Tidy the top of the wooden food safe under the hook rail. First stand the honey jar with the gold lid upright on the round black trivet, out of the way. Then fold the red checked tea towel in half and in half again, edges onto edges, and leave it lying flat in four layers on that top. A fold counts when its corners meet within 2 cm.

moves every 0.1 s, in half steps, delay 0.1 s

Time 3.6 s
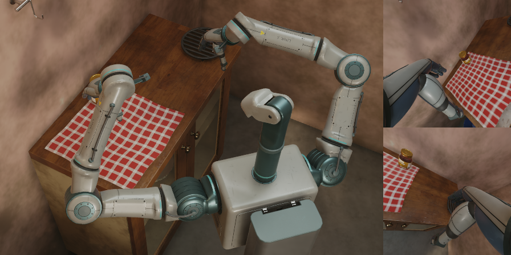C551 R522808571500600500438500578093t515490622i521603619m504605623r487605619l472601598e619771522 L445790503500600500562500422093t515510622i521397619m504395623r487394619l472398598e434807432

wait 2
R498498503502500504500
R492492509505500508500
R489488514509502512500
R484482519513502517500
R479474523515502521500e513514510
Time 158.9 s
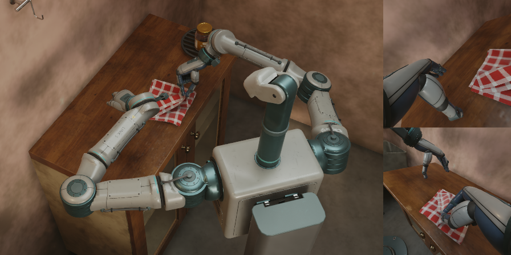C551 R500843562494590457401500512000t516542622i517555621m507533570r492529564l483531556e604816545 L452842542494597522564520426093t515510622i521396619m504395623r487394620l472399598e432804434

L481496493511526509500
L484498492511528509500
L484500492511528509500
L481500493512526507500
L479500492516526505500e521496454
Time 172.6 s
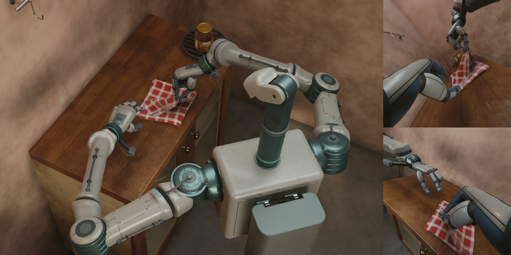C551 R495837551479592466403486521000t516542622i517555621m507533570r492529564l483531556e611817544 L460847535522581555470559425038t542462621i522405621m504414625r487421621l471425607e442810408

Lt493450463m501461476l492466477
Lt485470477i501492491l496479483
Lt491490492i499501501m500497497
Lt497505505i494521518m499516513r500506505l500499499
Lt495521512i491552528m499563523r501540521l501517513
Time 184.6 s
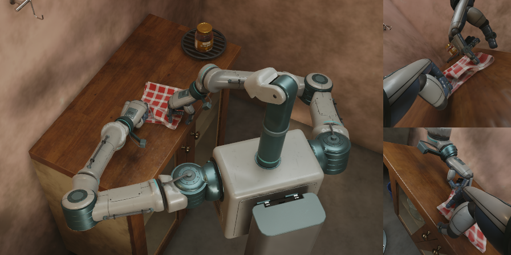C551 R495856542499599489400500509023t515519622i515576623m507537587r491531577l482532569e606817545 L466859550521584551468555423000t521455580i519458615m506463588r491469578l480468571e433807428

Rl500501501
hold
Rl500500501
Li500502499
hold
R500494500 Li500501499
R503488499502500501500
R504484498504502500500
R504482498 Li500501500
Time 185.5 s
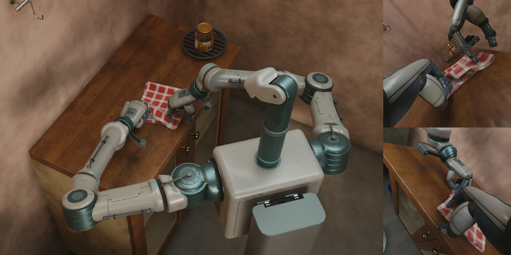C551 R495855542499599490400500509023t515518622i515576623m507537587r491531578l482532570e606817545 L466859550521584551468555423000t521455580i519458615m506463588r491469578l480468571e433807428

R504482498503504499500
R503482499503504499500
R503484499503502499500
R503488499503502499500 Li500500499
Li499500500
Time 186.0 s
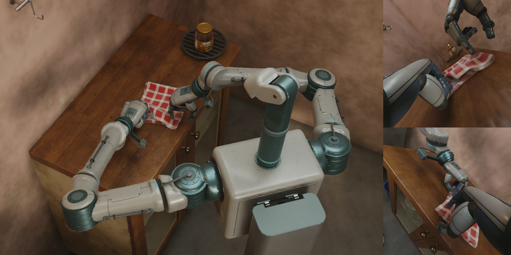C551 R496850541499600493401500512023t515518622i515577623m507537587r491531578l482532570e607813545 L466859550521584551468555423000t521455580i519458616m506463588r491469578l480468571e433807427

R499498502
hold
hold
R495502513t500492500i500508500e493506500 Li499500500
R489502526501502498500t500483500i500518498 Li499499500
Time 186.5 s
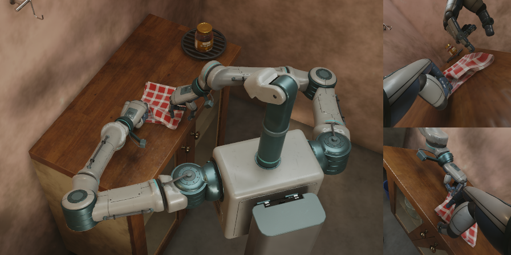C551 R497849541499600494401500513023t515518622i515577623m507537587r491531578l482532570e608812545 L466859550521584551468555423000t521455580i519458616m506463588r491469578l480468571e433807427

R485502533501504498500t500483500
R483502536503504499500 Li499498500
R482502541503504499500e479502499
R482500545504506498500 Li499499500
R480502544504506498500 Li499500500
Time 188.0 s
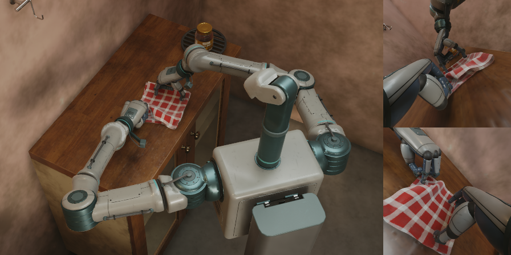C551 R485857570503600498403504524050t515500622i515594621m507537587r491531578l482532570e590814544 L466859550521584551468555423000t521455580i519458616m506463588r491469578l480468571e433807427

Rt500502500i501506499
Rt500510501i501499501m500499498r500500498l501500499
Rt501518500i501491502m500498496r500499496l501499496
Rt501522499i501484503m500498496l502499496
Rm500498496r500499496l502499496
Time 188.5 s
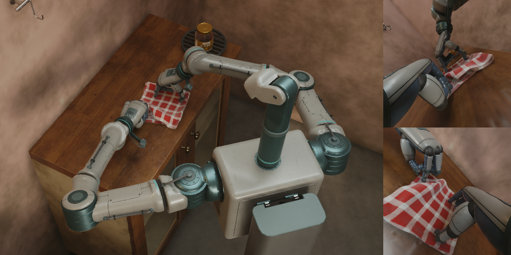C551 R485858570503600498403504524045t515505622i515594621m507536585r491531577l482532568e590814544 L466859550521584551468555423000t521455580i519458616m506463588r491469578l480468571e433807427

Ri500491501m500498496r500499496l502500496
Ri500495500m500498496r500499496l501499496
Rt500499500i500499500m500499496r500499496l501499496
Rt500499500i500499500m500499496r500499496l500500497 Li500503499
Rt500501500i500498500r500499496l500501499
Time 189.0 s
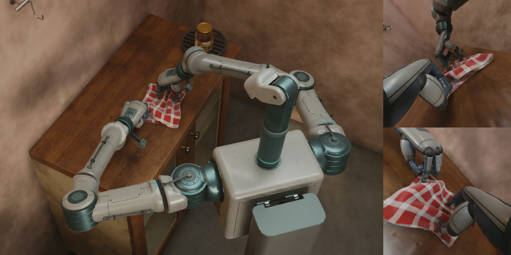C551 R485858570503600498403503524021t516522621i516583623m507533579r492529571l484530562e590814544 L466859550521584551468555423000t521455580i519458616m506463588r491469578l480468571e433807427

R502508501t499500500m500500498r500500498l500501501
Rt499490502i500505499m500501503r500501502l500501504
R502508501t499476502i500514497m500503508r500502505l500501505 Li500502498
R504508500t500471501i500519496m500503509r500502506l500500506
Rt501475499i501516496m500503507l499501507 Li500500499
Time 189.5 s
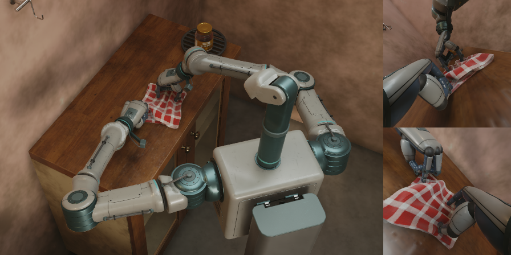C551 R485858570503600498403503524031t515515623i515589622m507533580r492530572l483532563e591814544 L466859550521584551468555423000t521456580i519457616m506463588r491469578l480468571e433807427

R504508500t501480497i501508498r499501503l499501506
Rt500486497r499500502l499500503 Li500501500
R504504500t500489497i499500500l500501502e505510499 Li500502499
Rt500495498 Li500503499
Rt500499499 Li501504498
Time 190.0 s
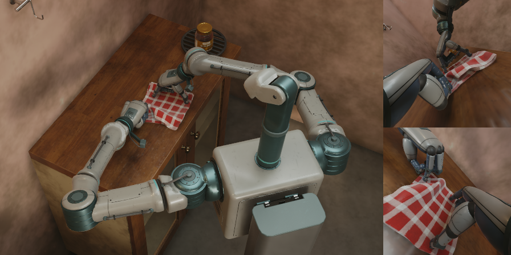C551 R486859570503600498403504524072t515484620i516605618m507536587r491531578l482532569e592815544 L466859550521584551468555423000t521455580i519457616m506463588r491469578l480468571e433807427

Rt500501500i500499500l500500501
Rt499502501i500498501 Li501504498
Rt499504502 Li501506497
Rt499504502
Rt499505501 Li501504498
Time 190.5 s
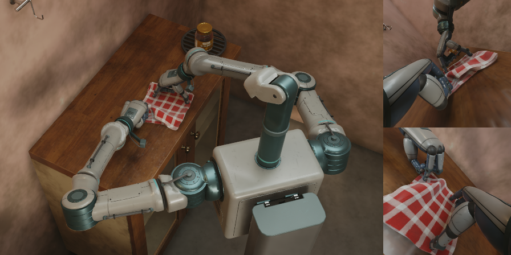C551 R486859570503600498403503524071t515485621i515604618m507536587r491531578l482532570e592815544 L466859550521584551468555423000t521455580i519459615m506463588r491469578l480468571e433807428

Rt500505501 Li501504498
Rt500505501
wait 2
Rt500503500
Rt500504500
R497504501 Li501503498
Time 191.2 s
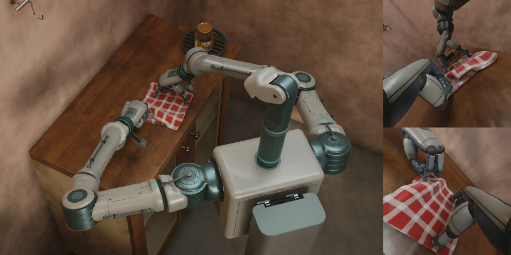C551 R486859570503600498403504524065t515490622i515603619m507536587r491531578l482532570e592815544 L466859550521584551468555423000t521455580i519459615m506463588r491469578l480468571e433807428

R497506501t500502501
R499508502 L500504500
hold
R500510500t501501500i501499500
Li501504498
hold
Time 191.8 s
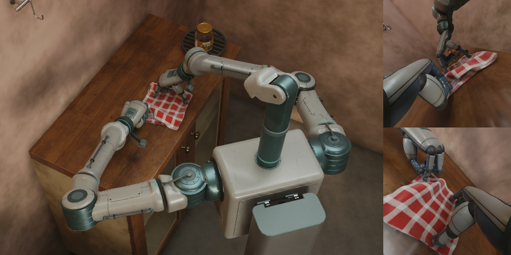C551 R486859570503600498403504524064t514491622i515603619m507536587r491531578l482532570e591815544 L466859550521584551468555423000t521455580i519459615m506463588r491469578l480468571e433807428

Rt501500501 Li501504498
L499502502i501504498
R499508502 L499498502
L499494502i501504498
Rt501501500 L499494502
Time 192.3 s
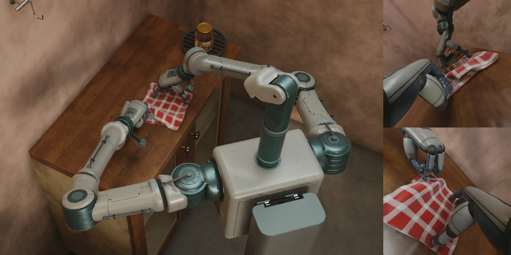C551 R486859570504600498403504524065t515490622i516603618m507536587r491531578l482532570e591815544 L466859550521584550468555422000t521455580i520461614m506463588r491469578l480468571e433807428

Ri500498500 L502494501i500500501
Ri499497501 L505498503i498492504
Ri499495501 L507500504i498492504
Ri500494502 L506500506i499496502
Ri500493502 L506502506i499497501
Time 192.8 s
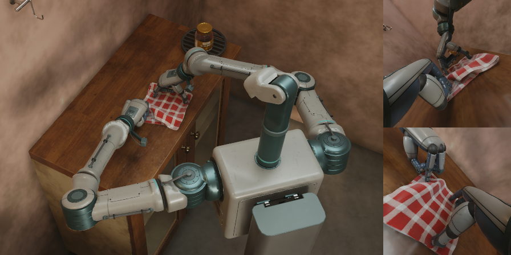C551 R486859570503600498403504524064t515489622i515601619m507536587r491531578l482532570e591815544 L467858551521584551468555422000t521456580i518453618m506463588r491469578l480468571e433807428

Ri500492502
Ri500492502 L502504501
Ri500492502 L500508500
Rt501502501i501493502 L500508500
Ri501493502 L499506502
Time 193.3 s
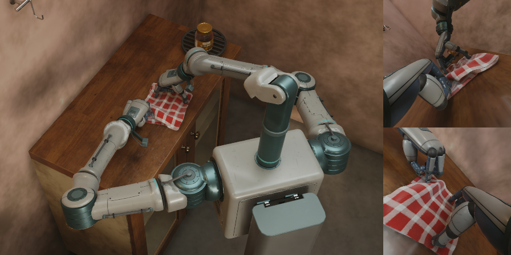C551 R486859570503600499403503524062t515489622i515596620m507536587r491531578l482532570e592815544 L468859551521584551468555423000t521455580i518450619m506463588r491469578l480468571e433807429

hold
Rt501503500i501494501
Ri501495501
Ri501496500 L499502502
Ri501497500 L499496502
L499494502
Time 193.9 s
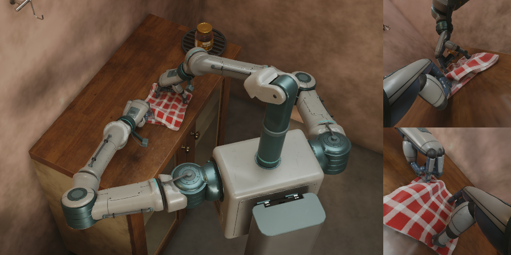C551 R486859570502600499403503524060t516491622i516595620m507536587r491531578l482532570e592815544 L468859551521584551468555423000t521455580i518450619m506463588r491469578l480468571e433807429

Ri501497501 L500494500
hold
Rt500501500i501496501 L498500496
L498500492
Rt500500501 L499500490
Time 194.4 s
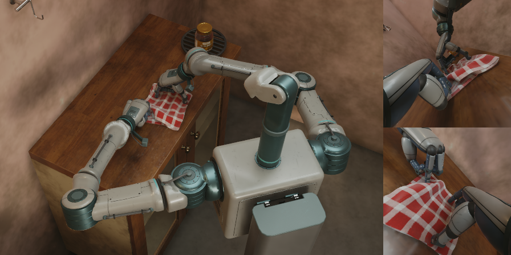C551 R486859570502600499403503525059t516491622i516595621m507536587r491531578l482532570e592815544 L468858550521584551468555422000t521455580i518450619m506463588r491469578l480468571e433807428

L500502493
L499504497
Ri500496501 L498504499
L498508499
Rt499500500 L500510500
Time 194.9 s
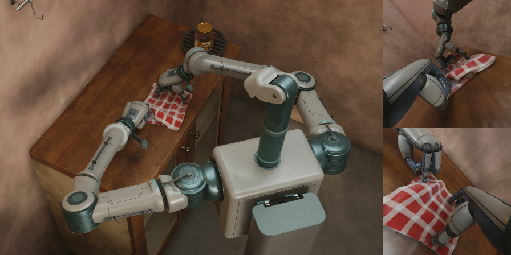C551 R486859570503600498403503525060t515491623i516594621m507536587r491531578l482532570e592815544 L468859548521584551468555422000t521455580i518450619m506463588r491469578l480468571e434807426

Rt499500499
hold
Rt500499499
hold
Ri501497501 L497502501
Rt500499500 L495502501
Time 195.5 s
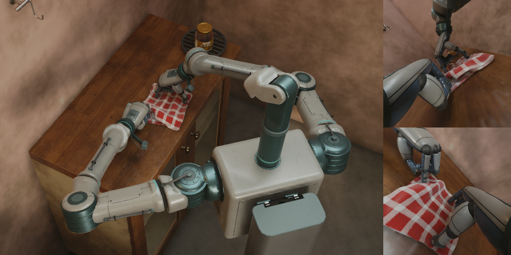C551 R486859570502600499403502525060t515490621i516594621m507536587r491531578l482532570e592815544 L468860548521584551468555423000t521455580i518450619m506463588r491469578l480468571e434807426

L493502500
Ri501498500 L490502501
Ri501499500 L487502502i500501500
L486502501
L486502501
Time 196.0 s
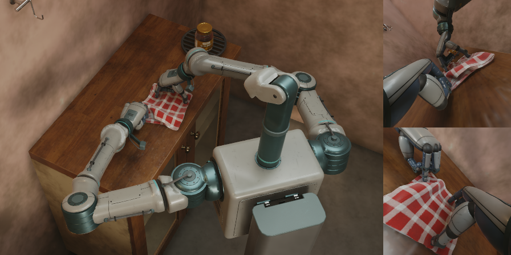C551 R486859570502600499403502525062t515489621i516595621m507536587r491531578l482532570e592815544 L466859548521584551468555423000t521455580i518450619m506463588r491469578l480468571e434807426

Ri500499500 L487502502
L489502503
Rt499500500 L490502501
L491502499
hold
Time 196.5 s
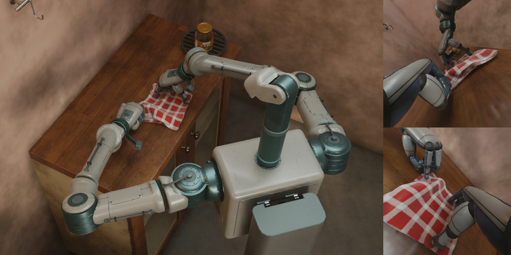C551 R486859570502600499403502525062t515489621i516595620m507536587r491531578l482532570e592815544 L463860548521584551468555423000t521455580i518450619m506463588r491469578l480468571e434807425

Li500502499
Ri501498501
hold
R502508501i501497501 Li500502499
R502502501 Li501504499
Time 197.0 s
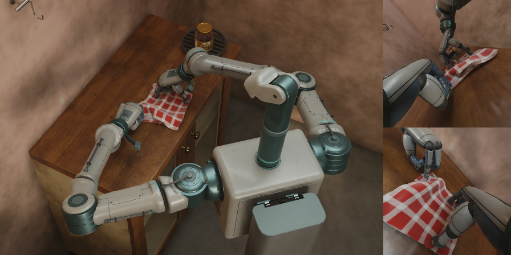C551 R486859570502600499403502525062t515489621i516595621m507536587r491531578l482532570e592815544 L462860548521584551468555423000t521455580i518450619m506463588r491469578l480468571e434807425

R500494500
R500486500i500498500 L499502502
R498478499t500501501i499501500 Li500501500
R498472499i499508498
R498472499i499509497
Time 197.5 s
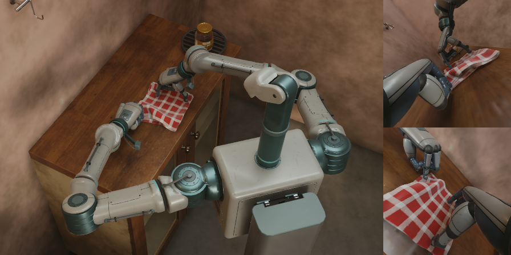C551 R486856570503600498403503524061t514489622i516593621m507536587r491531578l482532570e592813544 L462859548521584551468555423000t521455580i518452619m506463588r491469578l480468571e434807425

R500472500i500507498e497492501
R500474500i500504499
R499476502 Li499500500
R499476502
R500480500
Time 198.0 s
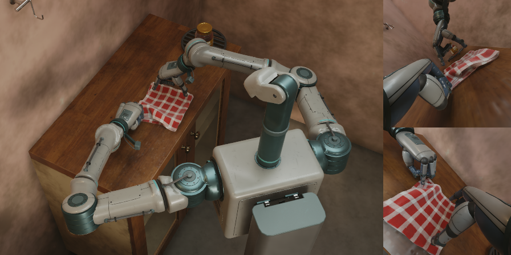C551 R486848570503600498403503524065t514490622i516603619m507536587r491531578l482532570e591810545 L462860548521584551468555422000t521455580i518451619m506463588r491469578l480468571e434807425

R500486500
R499492502
R499498502
hold
hold
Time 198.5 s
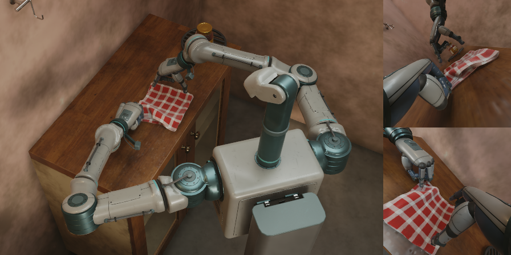C551 R486845570503600498403504524065t514490622i516604618m507536587r491531578l482532570e591808545 L462860548521584551468555422000t521455580i518451619m506463588r491469578l480468571e434807425

Rt502501500i500501500
Rt524510501i502507497m499505510r500501503
Rt550541495i505522488m497533532r498511520l498504511
Rt557570477i508529481m497581530r494556539l490526529
Rt531587459i509526479m499596505r493593522l481564525
Rt496575457m501577480r494589496l478578500
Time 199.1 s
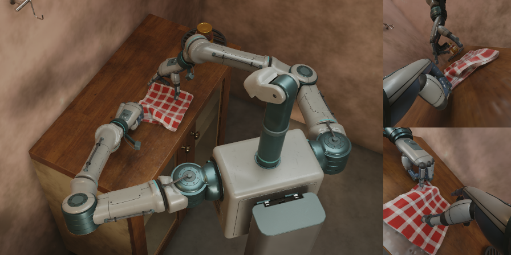C551 R486845570503600498403504524056t565526618i520624608m504571620r489546603l479539584e591808545 L462860548521584551468555422000t521455580i518451619m506463588r491469578l480468571e434807425

Rt480546472i503505494m501538477l487557486 Li499500500
Rt485519489i501502497m500509492l495523487
Rt494501502i496488512m500492507r500506495l500507493
Rt493486510i491459526m499450523r500483511l501496504
Rt485472512i492428526m500417510r504429515l507461516
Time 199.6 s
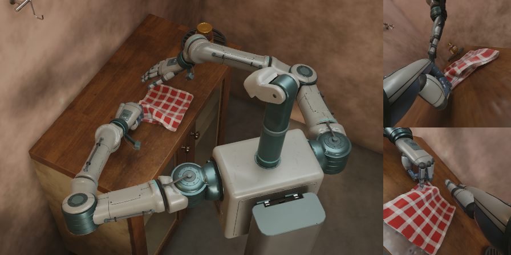C551 R486845570503600498403504524021t561599578i524632602m504639607r483636599l459616586e591808545 L462860548521584551468555422000t521455580i518450619m506463588r491469578l480468571e434807425

Rt474461505i495432513m502410480r507405490l516428504
Rt470461495i500452499m503440466r507423470l518429481
Rt477471493m502476478
Rt489485495m501494492l507485481
Rt495495497i500495499m500497494r501496492
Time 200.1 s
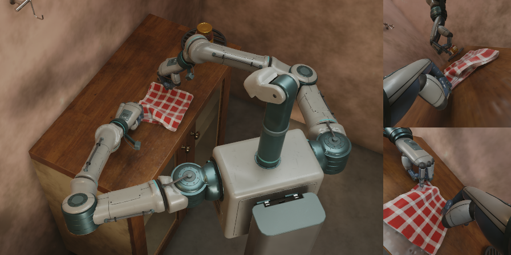C551 R486845570503600498403503524000t528551584i518553620m506539593r490535588l475536581e591808545 L462860548521584551468555422000t521455580i518450619m506463588r491469578l480468571e434807425

R499500497502500501500t497497498r501498493l502498494
R499500486503502507500t498498499i500499500
R499498474507506511500e526510504
R497498466510508515500
R496498460509510517500
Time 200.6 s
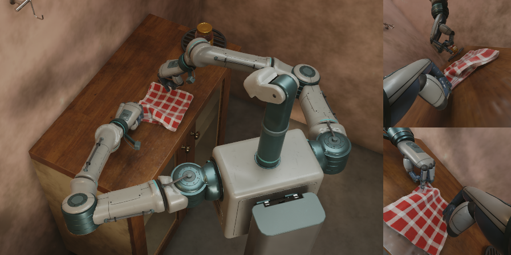C551 R486845567499600501404498527000t522545580i518550619m506537588r492532578l480532571e594809545 L462860548521584551468555422000t521455580i518450619m506463588r491469578l480468571e434807425

R493502456510510518500
R490502454512510519500
R486502454513512522500e513520498 Li500501500
R482502456513512522500
R481508458512510519500
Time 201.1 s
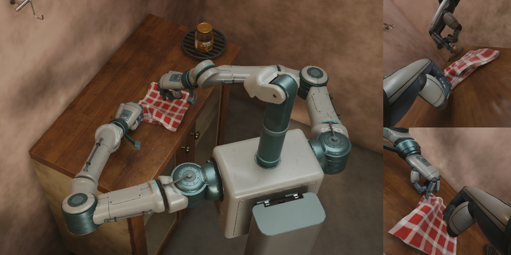C551 R483844555482597513409478535000t522545580i518550619m506537588r492532578l480532571e601812545 L462860548521584551468555422000t521455580i518450619m506463588r491469578l480468571e434807425

R477518461512510514500
R475526464511510513500
R473528467511510513500
R476528474510510511500
R480522479508506510500
